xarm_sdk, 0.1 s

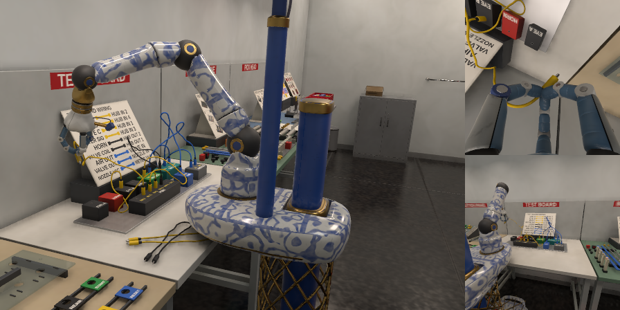R 546 210 259, 27 -12 -96, 11 99 -9, 1, tips 0 -8 133, 6 3 129, -6 8 134. Base. Camera -313 1241 597, 30 -92 -25, -94 -33 5
arm.set_servo_cartesian([546.1, 210.3, 259.0, -174.6, 16.2, 175.0])
arm.set_gripper_position(5)
arm.move_thumb(0.0, -8.2, 133.3)
arm.move_index(6.1, 3.4, 128.6)
arm.move_middle(-6.1, 8.1, 134.3)
base.move(0.0, 0.0, 0.0)

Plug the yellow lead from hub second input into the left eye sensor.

arm.set_servo_cartesian([553.6, 197.6, 255.9, -170.8, 19.8, 184.0])
arm.set_gripper_position(0)
arm.move_thumb(0.0, 2.5, 125.8)
arm.move_index(-0.1, 0.2, 124.1)
arm.move_middle(7.9, -3.9, 121.3)
base.move(0.0, 0.1, 0.0)
